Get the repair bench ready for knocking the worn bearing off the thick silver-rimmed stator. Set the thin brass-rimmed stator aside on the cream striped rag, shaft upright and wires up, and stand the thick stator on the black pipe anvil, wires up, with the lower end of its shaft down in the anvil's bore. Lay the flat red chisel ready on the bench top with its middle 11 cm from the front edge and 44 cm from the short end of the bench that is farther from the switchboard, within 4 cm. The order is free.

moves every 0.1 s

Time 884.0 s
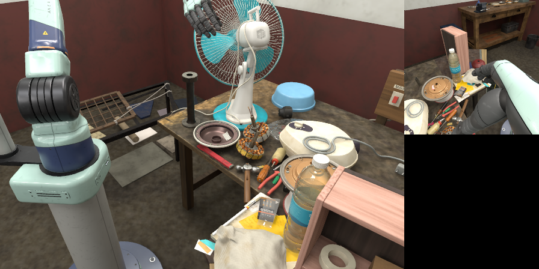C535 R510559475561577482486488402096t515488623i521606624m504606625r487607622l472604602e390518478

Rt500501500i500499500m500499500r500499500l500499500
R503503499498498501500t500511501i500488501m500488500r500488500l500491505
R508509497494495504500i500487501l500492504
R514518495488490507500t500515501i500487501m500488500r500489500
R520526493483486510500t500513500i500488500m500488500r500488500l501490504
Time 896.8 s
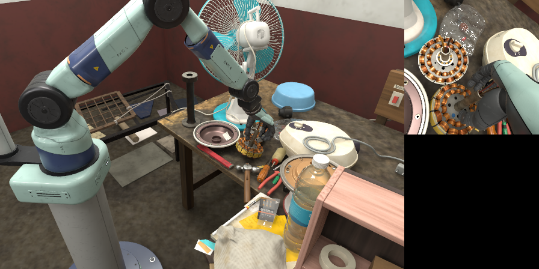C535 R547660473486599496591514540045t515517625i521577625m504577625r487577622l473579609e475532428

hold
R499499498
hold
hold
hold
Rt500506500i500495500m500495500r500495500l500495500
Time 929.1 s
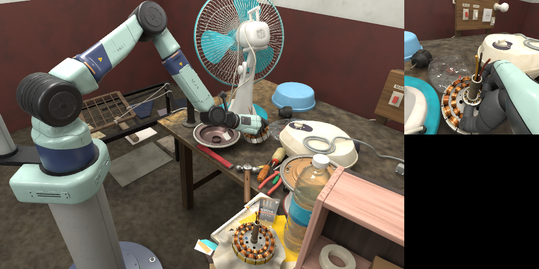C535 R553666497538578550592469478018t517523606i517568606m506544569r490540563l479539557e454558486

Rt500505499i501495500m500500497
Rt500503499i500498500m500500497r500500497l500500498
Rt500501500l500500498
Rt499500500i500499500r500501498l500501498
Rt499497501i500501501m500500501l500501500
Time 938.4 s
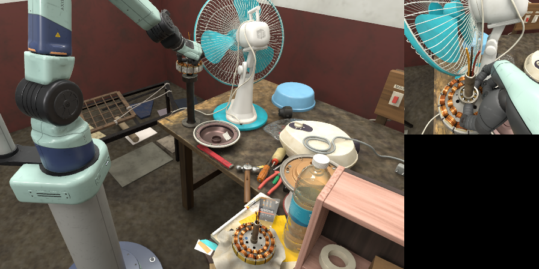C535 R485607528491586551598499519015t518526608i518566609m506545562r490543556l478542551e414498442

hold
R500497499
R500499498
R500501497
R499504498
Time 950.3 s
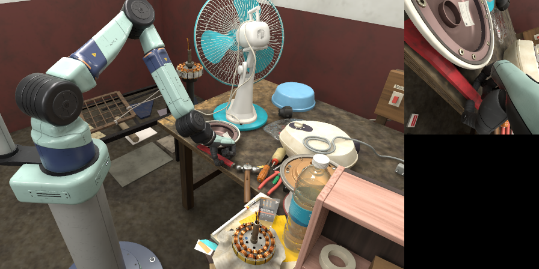C535 R520679456529592472569500572007t518531606i518562608m506544563r490541557l479540552e444556492

R521495509497480497500t500506497i501492496l500501499
R523497509497479496500t500507496i502490495r500502499l500501499e514512496
R524499507497478496500t500509495i502488494e516515496
R524500507498478496500t501511494i503487493e517517495
R526500507498478495500t501512494i503486492
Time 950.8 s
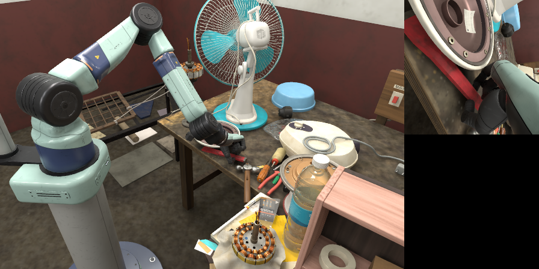C535 R531678460542588480543500590007t518532606i519562608m506545562r490543556l478542551e450560490

R526500508499479495500t501513494i503485492
R527499507499479495500
R528500508499478495500
R528500510499478495500e520519489
R527501513499478495500
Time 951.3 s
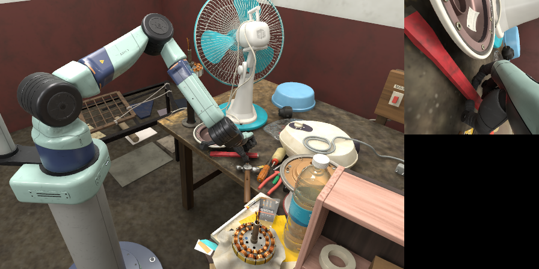C535 R543678464553585494512500599006t518532606i520562608m506545562r490543556l478542551e459567485

R525501514500480495500
R522501514500482496500
R518501512500485496500
R513503511500488497500
R509503509500491498500
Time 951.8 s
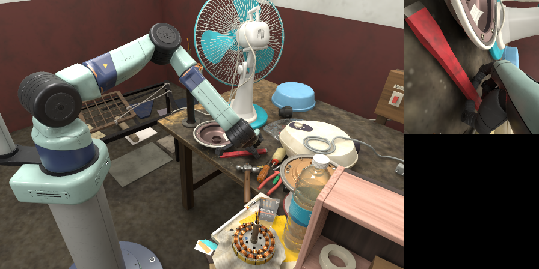C535 R552679471557582507488501599006t518532606i521562608m506545562r490543556l478542551e465574481

hold
R502501502501498499500
hold
R500501500
hold
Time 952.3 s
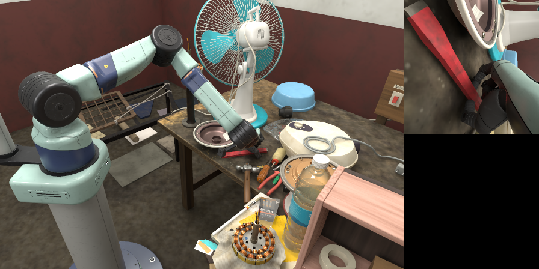C535 R552679472558581509484500599006t518532606i521562608m506545562r490543556l478542551e466575480

Rt501508497i500490495
Rt500501499i500498499
R500501500t500498500i500502500
Rt500496501i501504500
Rt499492499i500508500m500500502r500499501l500499501
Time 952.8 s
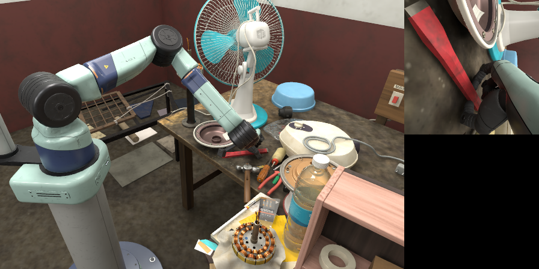C535 R552679472558581509484500599011t518528607i521564607m506545563r490543556l478542551e466575480

Rt497488499i498514500m500499506r500497503
Rt498491500i496514500m500498507r500498506l501498505
Rt499496500i496511500m500499507l501499504
Ri496505499m500500506r500500503
Ri499498500r500500502l500500502
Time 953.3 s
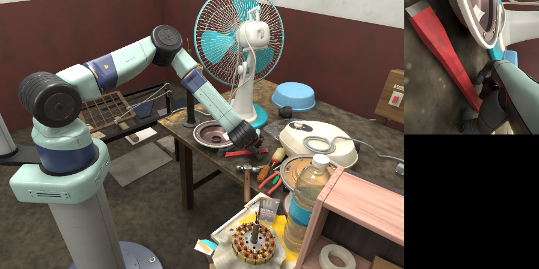C535 R552679472558581509484500599028t516519606i516580607m506543572r490540562l479540555e466575480

Ri500495500r500500502
Rm500500501r500500502l500500502
Rr500500502l500500502
Rr500500502
Rr500500502l500500502
hold
R500496500
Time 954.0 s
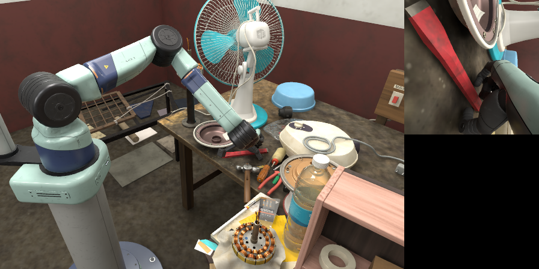C535 R552679472558581509485500599025t516519606i516575607m506543574r490540566l478539559e466575480

R500486500e495492503
R499472500501501501500e492482503
R495458499504504503500e490470502
R491452497508508505500e490461498
R487455495512512507500e491460494
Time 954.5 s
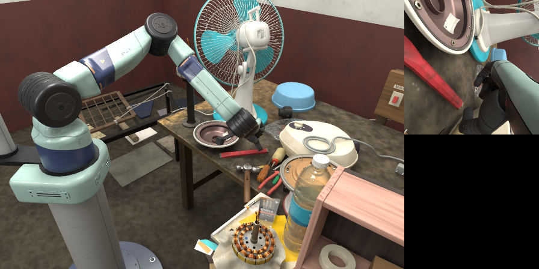C535 R550665471556582511491494599025t516519606i516575607m506543574r490540566l478540559e463566481

R484463493515514508500e494463491
R483471493516515509500e496468490
R483476492516516509500e497472489
R483479492517516509500e497474489
R483480492517515509500
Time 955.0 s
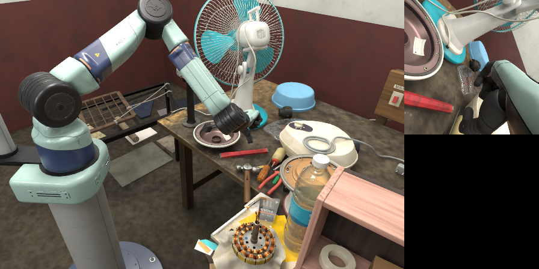C535 R543653469549585519516470594025t516519606i516575607m506543574r490540566l478540559e461552477

R483479492516515508500
R482479492516515509500
R482478492516516509500
R483479492516515509500
R483479492516515508500
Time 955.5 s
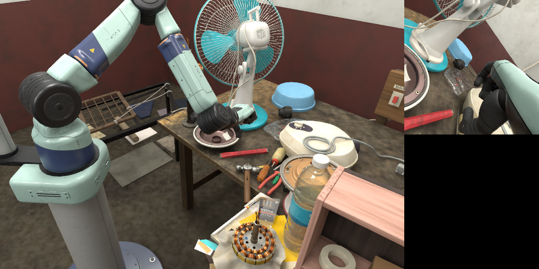C535 R536644466544585528538454580025t516519606i516575607m506543574r490540566l478540559e459541471

R483480492516515508500e492477488
R482480492516515509500e490477489
R482481492516515509500
R483482493515514508500
R485484494513512507500
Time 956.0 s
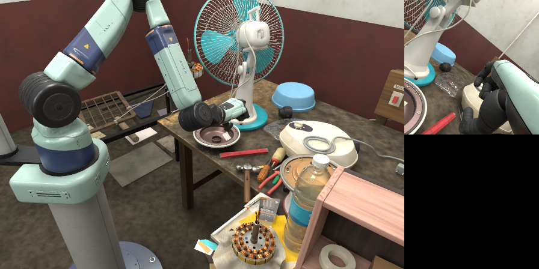C535 R527635463541582540562443554025t516519606i516575607m506543574r490540566l478540559e455531466

R488486495510510506500
R491490497507507504500
R495495498504504502500
hold
hold
R500500500
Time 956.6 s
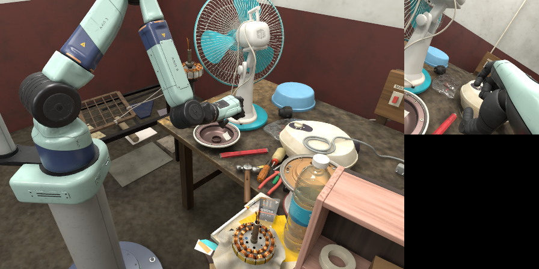C535 R524631462540580544568442544025t516519606i516575607m506543574r490540566l478540559e452526463

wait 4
R501499500
hold
hold
R500500500
hold
hold
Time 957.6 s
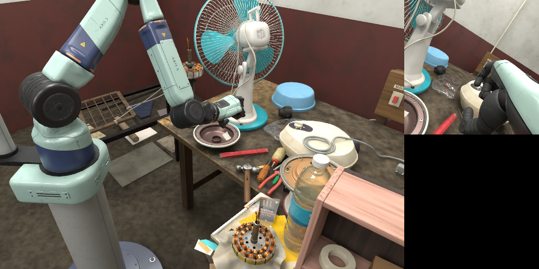C535 R525631462540580544568442544025t516519606i516575607m506543574r490540566l478540559e452525462

hold
hold
hold
hold
hold
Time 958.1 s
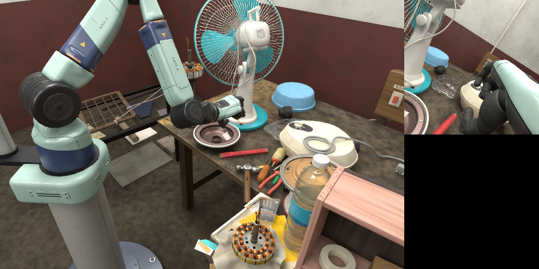C535 R525631462540580544568442544025t516519606i516575607m506543574r490540566l478540559e452525463

done
